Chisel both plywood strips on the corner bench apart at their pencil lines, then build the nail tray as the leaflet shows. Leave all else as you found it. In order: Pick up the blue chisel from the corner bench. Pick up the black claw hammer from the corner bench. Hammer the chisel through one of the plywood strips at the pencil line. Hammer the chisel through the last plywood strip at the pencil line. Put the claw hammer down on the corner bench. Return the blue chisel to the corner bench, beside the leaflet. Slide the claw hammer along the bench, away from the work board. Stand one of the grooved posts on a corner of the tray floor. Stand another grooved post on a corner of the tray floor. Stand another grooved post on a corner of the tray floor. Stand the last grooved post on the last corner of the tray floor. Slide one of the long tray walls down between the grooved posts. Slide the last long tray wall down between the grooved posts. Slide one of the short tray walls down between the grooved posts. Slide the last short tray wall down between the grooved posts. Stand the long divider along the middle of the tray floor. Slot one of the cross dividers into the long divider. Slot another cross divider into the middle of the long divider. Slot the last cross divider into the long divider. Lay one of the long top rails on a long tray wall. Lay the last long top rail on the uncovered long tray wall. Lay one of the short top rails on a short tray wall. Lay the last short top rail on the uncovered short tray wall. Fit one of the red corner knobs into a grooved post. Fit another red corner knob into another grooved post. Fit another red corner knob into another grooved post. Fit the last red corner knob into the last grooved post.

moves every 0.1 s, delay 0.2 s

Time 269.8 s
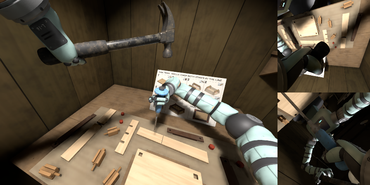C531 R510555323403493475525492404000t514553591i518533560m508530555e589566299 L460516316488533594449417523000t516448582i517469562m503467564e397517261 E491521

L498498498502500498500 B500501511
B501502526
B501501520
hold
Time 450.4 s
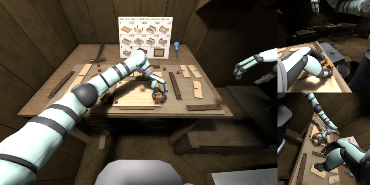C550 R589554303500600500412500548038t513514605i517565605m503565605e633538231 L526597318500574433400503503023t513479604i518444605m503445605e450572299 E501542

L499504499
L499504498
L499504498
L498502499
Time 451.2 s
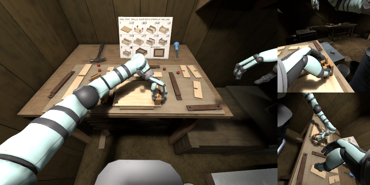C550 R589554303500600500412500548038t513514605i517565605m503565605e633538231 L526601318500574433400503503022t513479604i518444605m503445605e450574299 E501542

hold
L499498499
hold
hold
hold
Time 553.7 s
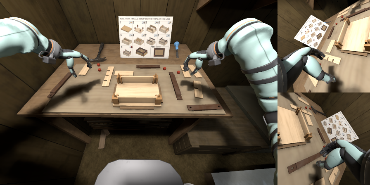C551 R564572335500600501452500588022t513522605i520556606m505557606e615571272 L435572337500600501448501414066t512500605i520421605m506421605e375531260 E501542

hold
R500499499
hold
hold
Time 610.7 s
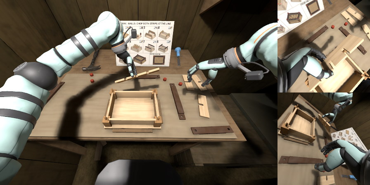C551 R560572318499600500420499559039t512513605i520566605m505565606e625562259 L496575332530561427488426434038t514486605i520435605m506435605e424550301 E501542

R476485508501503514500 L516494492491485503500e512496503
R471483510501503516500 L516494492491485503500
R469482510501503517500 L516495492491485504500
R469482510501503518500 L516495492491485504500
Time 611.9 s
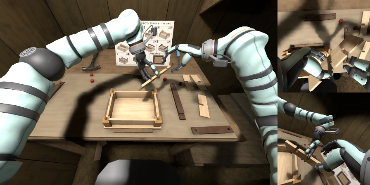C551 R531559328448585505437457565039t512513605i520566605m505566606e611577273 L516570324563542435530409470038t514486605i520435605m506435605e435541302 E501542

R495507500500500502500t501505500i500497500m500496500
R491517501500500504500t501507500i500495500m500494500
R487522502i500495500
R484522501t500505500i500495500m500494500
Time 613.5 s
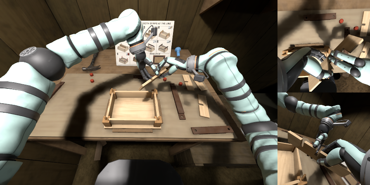C551 R524572329445583505439455565006t513527605i521546606m505547606e606588271 L517570324563542435530409470038t514486605i520435605m506435605e435541303 E501542

Rt502521492i498491496m499491496
hold
Lt500481496i499510498m499509498
Lt500494499i500503499m500503499
Lt500501500i500499500m500499500
Lt500501500i500499500
Lt500501500i500498500m500498500
Lt500502500i500498500m500498500
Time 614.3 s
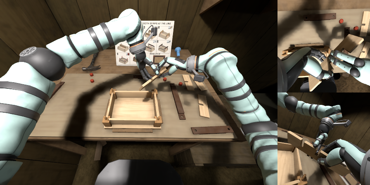C551 R524572329445583505439455565004t513530604i520546605m505546605e606588271 L516570324563542435530409470042t514488605i520433605m506433605e435541302 E501542

Lt500506500i500494500m500494500
Lt499510500i500491500m500491500
Lt499508500i500493500m500493500
hold
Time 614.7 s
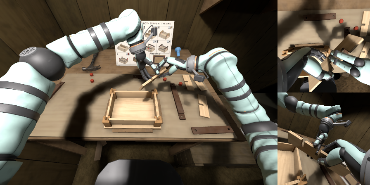C551 R524572329445583505439455565004t513530604i520546606m505546605e606588271 L516570324563542435530409470056t514495605i521426605m506426605e435541302 E501542

hold
hold
L498498500
L494495504i499500500
L489492508t500499500
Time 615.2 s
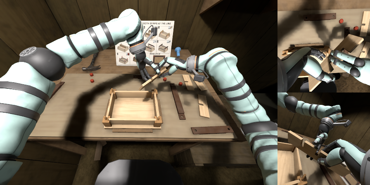C551 R524572329445583505439455565004t513530604i520546606m505546605e606588271 L516570324563542435530409470061t513498605i521424605m506424605e435541302 E501542

L480489512502502500500
L473488514505505500500
R497499497500501500500 L470491508509508501500
R495500495499503499500e496503501 L469496500512511502500
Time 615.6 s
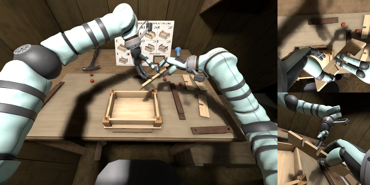C551 R524572329445583505439455565004t513530604i520546606m505546605e606588271 L507566330560546434528411464060t513497605i520424605m506424605e432538302 E501542

R493501493497505498500 L469499495513513502500
R489502490495508498500 L470499494513513502500
R485504487493511497500 L470500494513513502500
R483506484492514496500 L470500494513514501500e476508493
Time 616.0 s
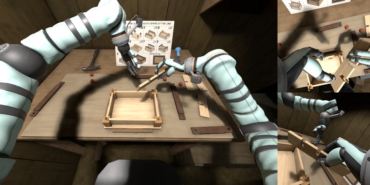C551 R521573327447584506444460572004t513530604i520546606m505546605e606588272 L495567329548559435523420445060t513497605i520424605m506424605e421538300 E501542

R482506483492515496500 L470500493513514502500e476510492
R481506483491515496500 L470500493513513502500
R481506482491516496500 L470500494513513502500
R481506482491516496500 L470500494513513502500
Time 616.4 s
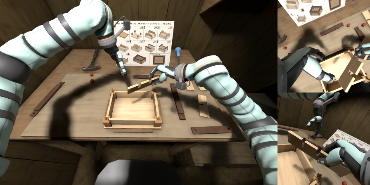C551 R512577319454589506462474589004t513530604i520546606m505546605e603584277 L480568327532574441510436424060t513497605i520424605m506424605e409541296 E501542

R481506483491516496500 L470500493513513502500
R482506483491515496500 L470500493513514502500
R483507483491515496500 L471500493513514502500e477515484
R483508484491514496500 L471500493513513502500
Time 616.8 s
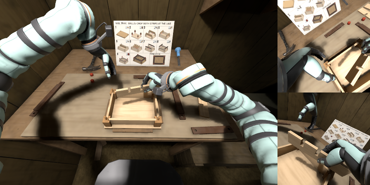C551 R505581312460592504483488598004t513530604i520546606m505546605e595577286 L466569325519586453494453412060t513497605i520424605m506424605e398545289 E501542

R486509487493512496500 L470500493513513502500
R490510490495509497500 L471501493513513502500
R494510493497506499500 L471501493513513502500
R497509495498504500500e493506501 L471500493513513502500e479519475
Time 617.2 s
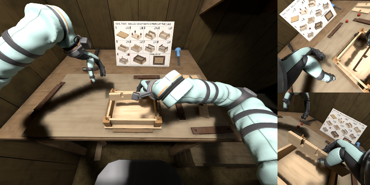C550 R499586308465594502499498600004t513530604i520546606m505546605e586570293 L453570323509595469477472407060t513497605i520424605m506424605e387551280 E501542

R499506497e496508499 L472500492513513502500e481521474
R501503499 L472501492513513502500e482521472
R501501499 L472501493513513502500e485521472
L473501494511512502500e489521475
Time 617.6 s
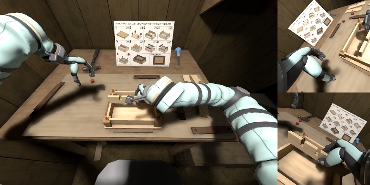C551 R499589307465594501502499600004t513530604i520546606m505546605e584572294 L441571321503599486461489409060t513497605i520424605m506424605e378559267 E501542

L480500495508508502500
L489500496505505501500
L496499498
L500499499
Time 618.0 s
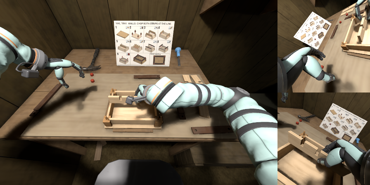C551 R499589307465594501502499600004t513530604i520546606m505546605e584572294 L432571320501600500449500414060t513497605i520424605m506424605e374566258 E501542

hold
hold
hold
L501498499501501500500
hold
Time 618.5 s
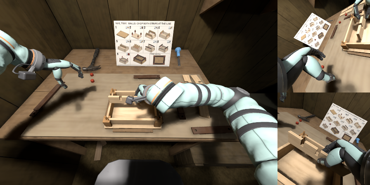C551 R499589307465594501502499600004t513530604i520546606m505546605e584572294 L431572320500600500449500414060t513497605i520424605m506424605e374566258 E501542

R502498499 L501499499500500500500
hold
L501498498
hold
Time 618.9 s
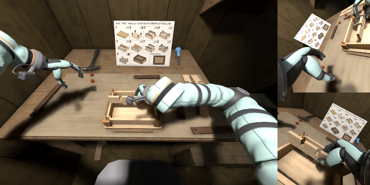C551 R499589307465594501502499600004t513530604i520546606m505546605e584572293 L431572320501600500448500415060t513497605i520424605m506424605e374567258 E501542

hold
R501500498501500500500
R500502498502500501500
R500502499502501501500
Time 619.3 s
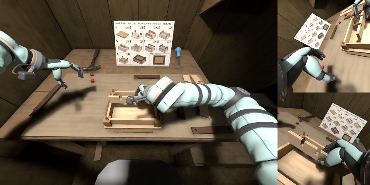C551 R499589307465594501502499600004t513530604i520546606m505546605e584572293 L431572320501600500448500415060t513497605i520424605m506424605e374567258 E501542

R500502499502501501500
hold
hold
hold
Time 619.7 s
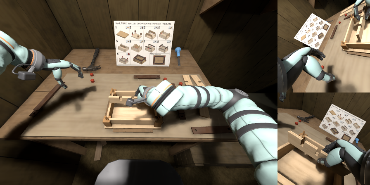C551 R498591307464593504502496600004t513530604i520546606m505546605e584574293 L431572320501600500448500415060t513497605i520424605m506424605e374567258 E501542

R501499499
R500500499501500501500
R500502499502500501500
R501503499
R502503499
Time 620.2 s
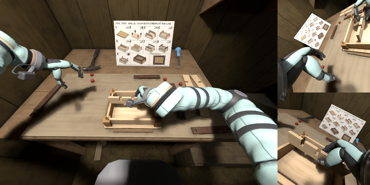C551 R498591307464593505502495600004t513530604i520546606m505546605e584575292 L431572320501600500448500415060t513497605i520424605m506424605e374567258 E501542

R504502499
R504501498
R502501498500500499500
R501502499
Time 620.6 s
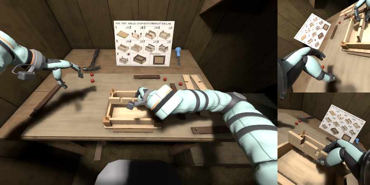C551 R499593307464593506502495600004t513530604i520546606m505546605e585577291 L431572320501600500448500415060t513497605i520424605m506424605e374567258 E501542

R500503499500500499500
R499503499500500499500
R499503499500500499500
R501501499500500499500
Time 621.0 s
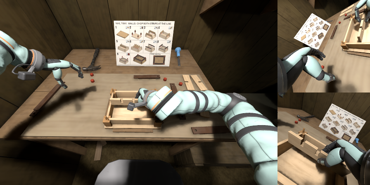C551 R499595307465594506502495600004t513530604i520546606m505546605e584577291 L431572320501600500448500415060t513497605i520424605m506424605e374567258 E501542

hold
R501499499
hold
hold
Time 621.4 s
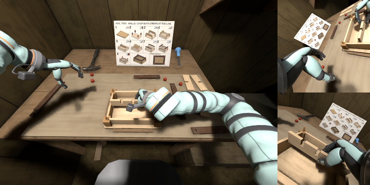C551 R499596307466594506502495600004t513530604i520547606m505546605e584578291 L431572320501600500448500415060t513497605i520424605m506424605e374567258 E501542

hold
R501506498
R501513498t502518493i498490496
R501517499
R501517499500500499500
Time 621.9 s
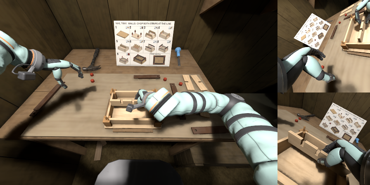C551 R499599307466594505502495600004t513530604i520546606m505546605e584580290 L431572320501600500448500415060t513497605i520424605m506424605e374567258 E501542

R501511499
R501505499
R501501499
hold
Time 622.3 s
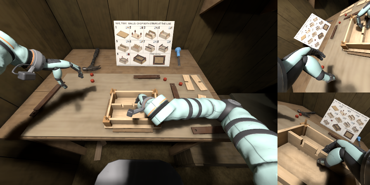C551 R499605307467594505502495600004t513530604i520546606m505546605e585584288 L431572320501600500448500415060t513497605i520424605m506424605e374567258 E501542

hold
R501500499
R501501499
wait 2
R501499499
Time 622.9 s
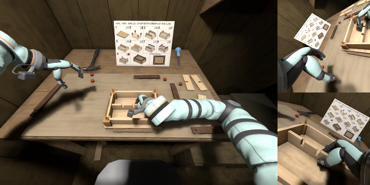C550 R499605308467594505502495600004t513530604i520546605m505546605e585584288 L431572320501600500448500415060t513497605i520424605m506424605e374567258 E501542

hold
hold
R501499499
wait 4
Rt501513495i498493497m500494497
Rt500504499i500498499m500498499
Rt500499500i500501500m500501500
Rt500499500i500502500m500502500
Rt500498500i500502500m500502500
Rt500498500i500502500m500502500
Rt500494500i500507500m500507500
Rt500490500i500512500m500512500
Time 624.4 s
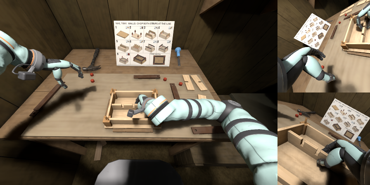C551 R499605307467594505502495600009t513527605i520549605m506549605e585584288 L431572320501600500448500415060t513497605i520424605m506424605e374567258 E501542

Rt500485500i500515500m500516500
Rt500483500i500518500m500518500
Rt500486500i500514500m500514500
hold
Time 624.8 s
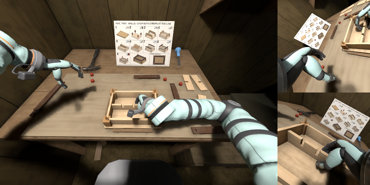C551 R499605307467594505502495600033t513516605i520562606m506562606e585584288 L431572320501600500448500415060t513497605i520424605m506424605e374567258 E501542

R501498499
hold
hold
hold
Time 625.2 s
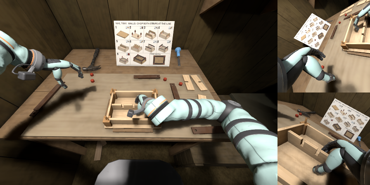C551 R499605308467594505502495600056t513505605i520573606m506573605e585584288 L431572320501600500448500415060t513497605i520424605m506424605e374567258 E501542

R501498499
R501494499
R501488498
R500478498
R502470500499501500500
R507468503499503500500
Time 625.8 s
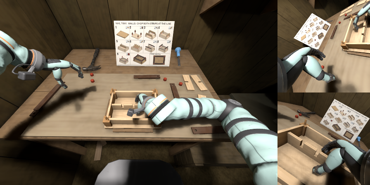C551 R499602307467594505502495600056t513505605i520573606m506573605e584581290 L431572320501600500448500415060t513497605i520424605m506424605e374567258 E501542

R515470506499506499500
R527477510498511498500
R537484515497515498500 L502498499
R542489518496516497500
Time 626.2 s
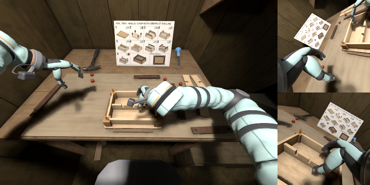C551 R504589310468595506509497600056t513505605i520573606m506573605e588568293 L431572320501600500448500415060t513497605i520424605m506424605e374567258 E501542

R543494519496517496500
R544500519497518496500e525488488
R543505519497518497500e522495487
R543508519496518497500e520496487
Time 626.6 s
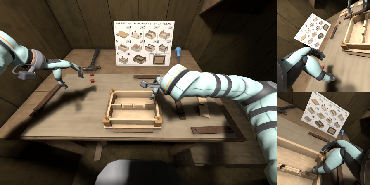C551 R522586318474596508534501594056t513505605i520573606m506573605e599560289 L431572320501600500448500415060t513497605i520424605m506424605e373567258 E501542

R544510519496518496500e517497488
R544510519497518496500e515498488
R544510519497518496500e512498490
R543509519497518496500e510498492
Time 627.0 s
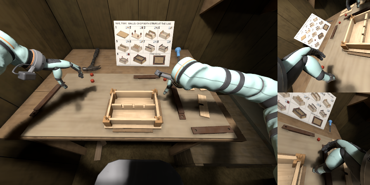C551 R541590327481598508558505581056t513505605i520573606m506573605e608558283 L431572320501600500448500415060t513497605i520424605m506424605e374567258 E501542

R543510519497518497500e508500493
R543510519497518497500e506501494
R543510519497518496500
R543510519497518496500
